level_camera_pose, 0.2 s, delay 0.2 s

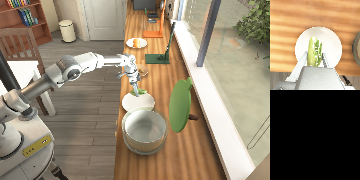R 15 795 873, 21 98 0, -2 0 -100, 44. Camera 1786, 0 66 75, 100 0 0
R504699468521598500498500400044

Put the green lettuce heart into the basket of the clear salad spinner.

R506683451521598499498500400040
